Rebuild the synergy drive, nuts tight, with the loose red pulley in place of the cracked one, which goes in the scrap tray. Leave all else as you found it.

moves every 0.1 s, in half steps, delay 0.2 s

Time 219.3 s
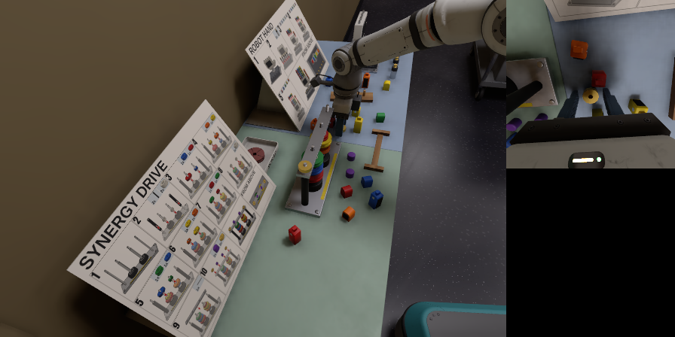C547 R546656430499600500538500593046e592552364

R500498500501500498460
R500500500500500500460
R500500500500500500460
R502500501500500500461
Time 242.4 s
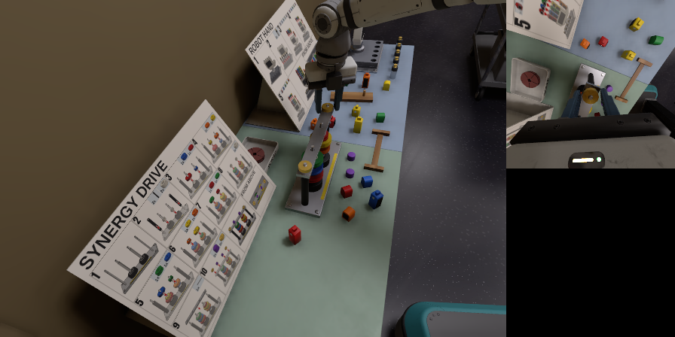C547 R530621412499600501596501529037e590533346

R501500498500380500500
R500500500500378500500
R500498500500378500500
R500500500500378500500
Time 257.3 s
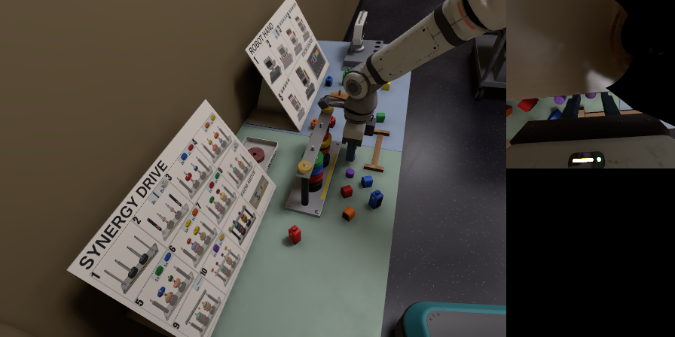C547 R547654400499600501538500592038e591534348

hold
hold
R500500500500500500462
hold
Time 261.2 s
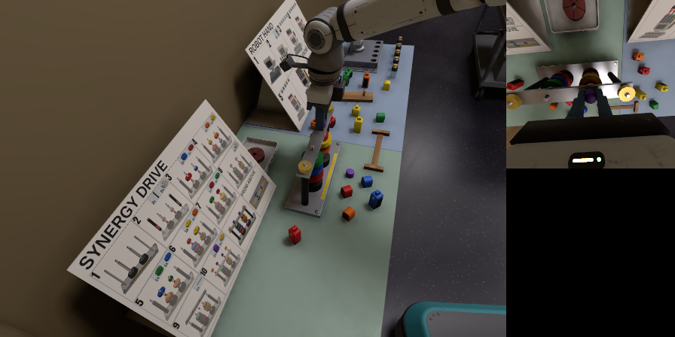C547 R524621397499600500537500593021e588528338

hold
R502492501500500500517
hold
hold
R500500500
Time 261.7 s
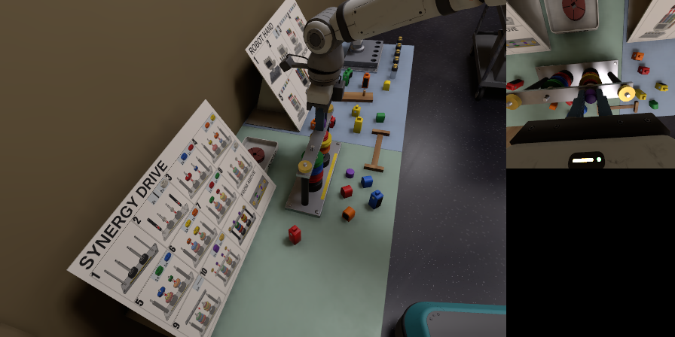C547 R524620397499600501537500593026e588528338

R498498499
R500480500
R505462498
R526462483
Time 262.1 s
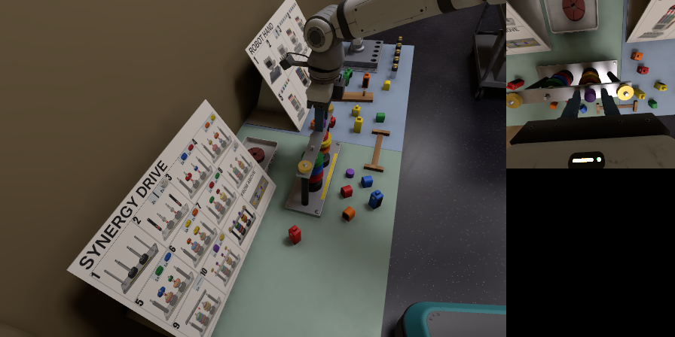C547 R524620397499600501537500593038e589528338

R553476465
R571510453
R573544452
R560578459
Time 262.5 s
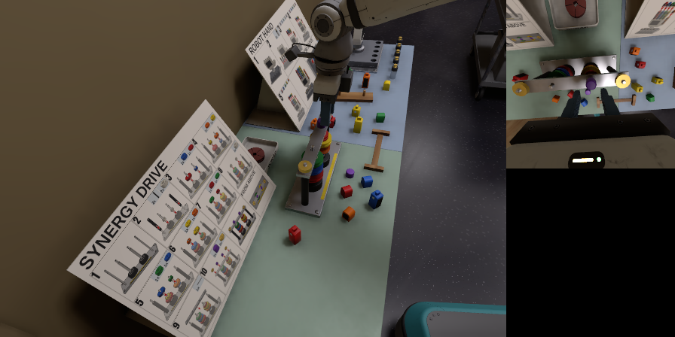C547 R531614392499600501537500593038e595520333

R542596472
R525608482
R515608489
R507590494
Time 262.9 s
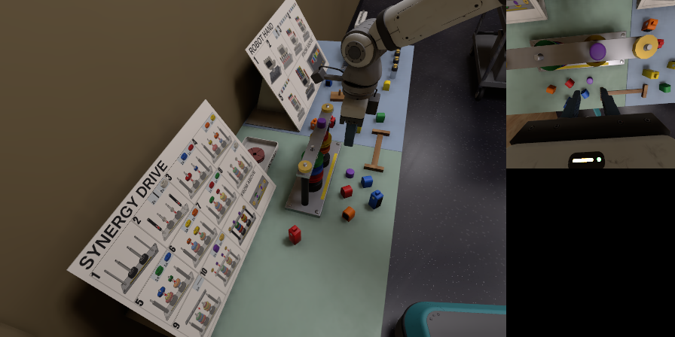C547 R541630385499600501537500593038e596519333

R503566497
R503534499
R503512499
R500500500
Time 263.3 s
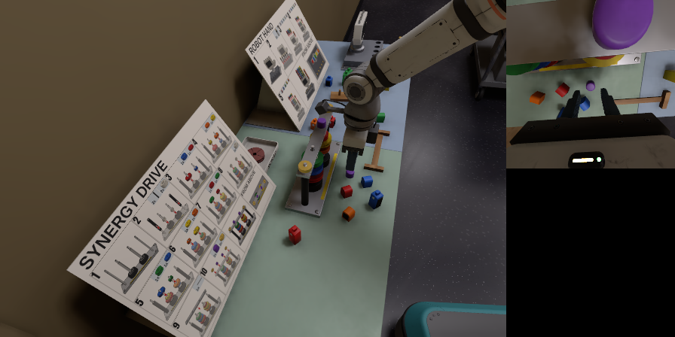C547 R543646384499600501537500593038e592525337

hold
hold
hold
R499512502
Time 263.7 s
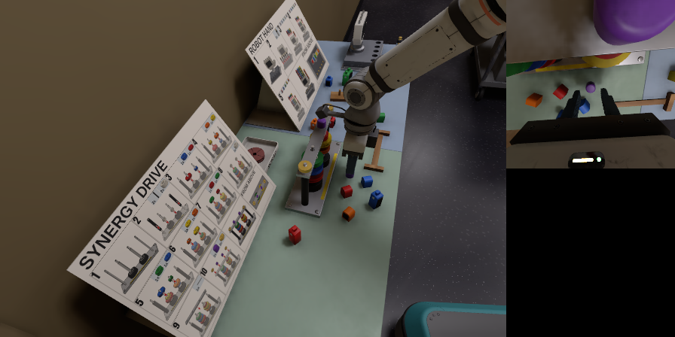C547 R543647384499600501537500593038e592525337

R499526502
R499538502498500499500
R500538500
R500532500
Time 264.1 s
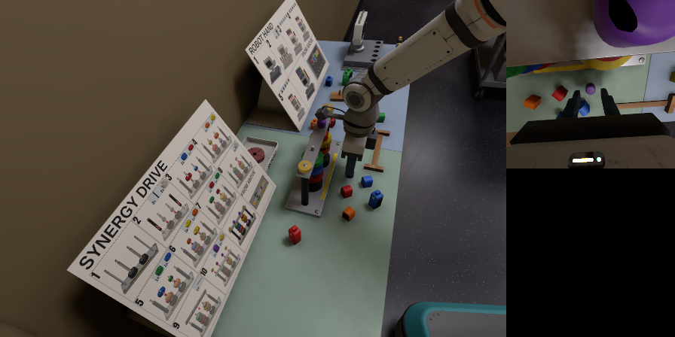C547 R543650384499600501537500593038e590527339

R500524500
hold
hold
hold
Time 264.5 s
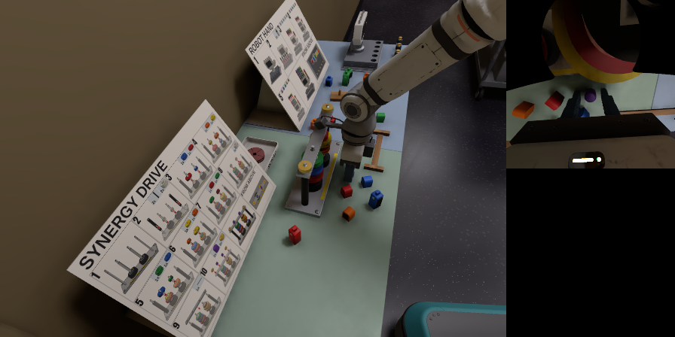C547 R542656384499600500537500593038e588530341

R501500498500500500462
hold
hold
hold
hold
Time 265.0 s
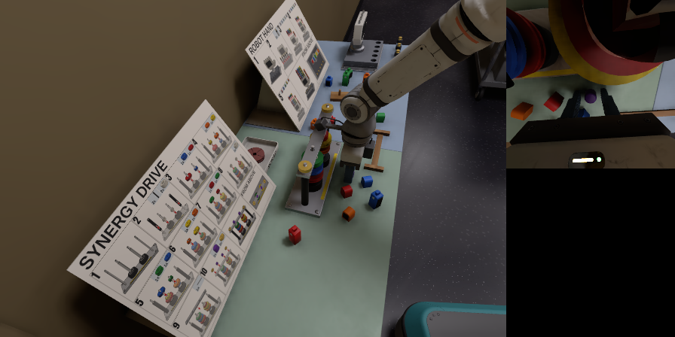C547 R542656384499600500537500593029e588530341

hold
hold
hold
R500480500
R500456500
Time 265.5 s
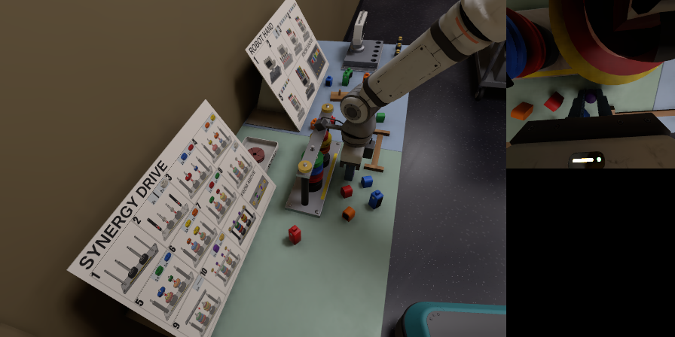C547 R542656384499600500537500593021e588530341

R498426499
R496410499
R490398498
R484396496
